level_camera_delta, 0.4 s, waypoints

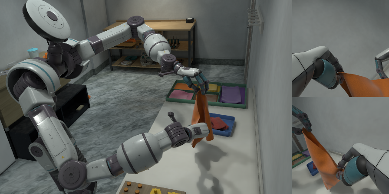R 189 771 1088, 0 70 71, 99 -10 10, 0, tips 23 52 151, 31 68 153, 6 61 153. L 244 620 1238, 44 81 -39, -62 59 51, 0, tips 20 -52 151, 29 -69 154, 6 -68 153. Base. Camera 1024, -3 45 89, 100 7 0

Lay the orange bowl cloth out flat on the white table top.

R505487493478509492500t502525489i498485494m501493496 L510524521505495506500t502494498i500505498m500500500 B500500500
